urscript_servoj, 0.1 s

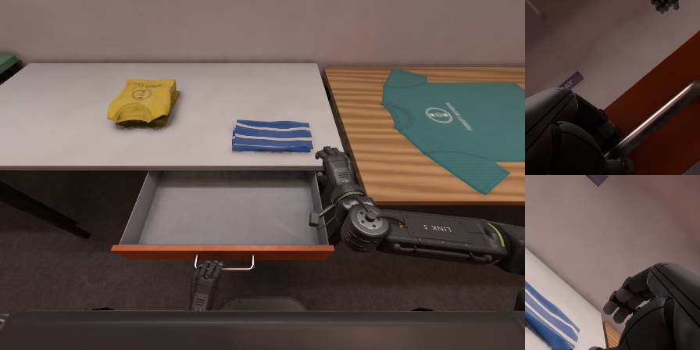R joints 45 61 -85 142 -32 -74 92, 451 -148 933, 70 8 -71, 71 8 70, 32, tips 13 17 104, 18 62 105, 4 62 105, -11 62 102, -24 63 92. L joints -24 42 -63 108 -113 -69 123, 249 121 740, 83 -13 -54, -53 9 -84, 1, tips 14 -28 104, 19 -45 104, 5 -40 103, -10 -41 100, -23 -45 92. Torso joints 690. Base. Head 0 54. Camera 124 0 1350, 58 0 -81, 0 -100 0
servoj([0.7898, 1.0705, -1.4777, 2.4800, -0.5664, -1.2940, 1.6074]) # right
rq_move(152) # right
set_thumb([0.013, 0.017, 0.104]) # right
set_index([0.018, 0.062, 0.105]) # right
set_middle([0.004, 0.062, 0.105]) # right
set_ring([-0.011, 0.062, 0.102]) # right
set_little([-0.024, 0.063, 0.092]) # right
servoj([-0.4187, 0.7290, -1.0913, 1.8785, -1.9774, -1.2092, 2.1553]) # left
rq_move(251) # left
set_thumb([0.014, -0.028, 0.104]) # left
set_index([0.019, -0.045, 0.104]) # left
set_middle([0.005, -0.040, 0.103]) # left
set_ring([-0.010, -0.041, 0.100]) # left
set_little([-0.023, -0.045, 0.092]) # left
set_torso([0.690])
set_base([0.000, 0.000, 0.0000])
set_head([0.0017, 0.9498])

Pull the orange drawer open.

servoj([0.7905, 1.0708, -1.4773, 2.4810, -0.5655, -1.2944, 1.6068]) # right
rq_move(153) # right
set_middle([0.004, 0.062, 0.106]) # right
set_ring([-0.010, 0.062, 0.102]) # right
servoj([-0.4207, 0.7306, -1.0915, 1.8813, -1.9750, -1.2079, 2.1531]) # left
rq_move(169) # left
set_thumb([0.013, -0.015, 0.104]) # left
set_index([0.018, -0.060, 0.105]) # left
set_middle([0.006, -0.060, 0.105]) # left
set_ring([-0.010, -0.056, 0.101]) # left
set_little([-0.024, -0.063, 0.092]) # left
set_base([0.000, 0.000, -0.0001])
